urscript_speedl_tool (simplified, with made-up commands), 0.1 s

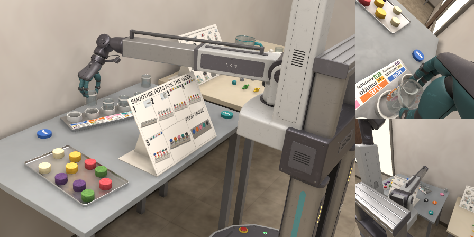R -335 789 1839, 1 100 1, -62 1 -79, 45, tips 15 15 122, 24 75 123, 6 75 123, -8 29 64, -17 31 57. Base. Camera 914, 3 44 90, 100 -6 0

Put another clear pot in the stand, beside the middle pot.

speedl(in_tool([-0.005, 0.003, 0.067, 0.00, 0.00, 0.00]), a=5)
rq_move(171)
set_thumb([0.000, 0.000, 0.000])
set_index([0.000, 0.000, 0.000])
set_middle([0.000, 0.000, 0.000])
set_ring([0.000, 0.000, 0.000])
set_little([0.000, 0.000, 0.000])
set_base([0.000, 0.000, 0.00])
